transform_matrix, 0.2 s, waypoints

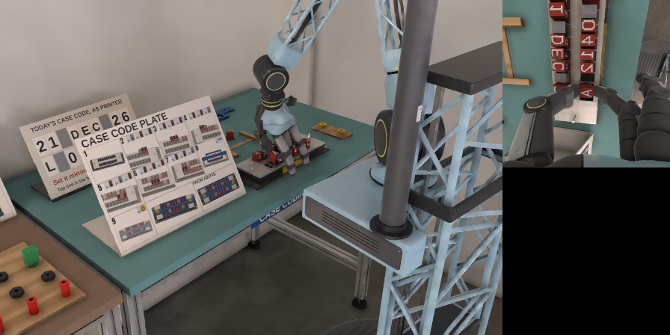R 487 36 74, 13 -20 -97, -99 -11 -11, 18, tips 0 -22 175, 30 95 176, 0 19 177, -30 94 176. Base. Camera -608 1047 830, 67 -56 -48, -64 -77 0
matrix: 0.082 -0.988 0.129 0.487 -0.975 -0.107 -0.196 0.036 0.208 -0.110 -0.972 0.074; gripper: 0.018; thumb: 0.000 -0.022 0.175; index: 0.030 0.095 0.176; middle: 0.000 0.019 0.177; ring: -0.030 0.094 0.176
base: 0.000 0.000 0.000

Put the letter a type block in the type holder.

matrix: 0.083 -0.988 0.129 0.487 -0.975 -0.107 -0.196 0.036 0.207 -0.109 -0.972 0.069; gripper: 0.004; thumb: 0.000 -0.009 0.170; index: 0.030 0.096 0.176; middle: 0.000 -0.001 0.169
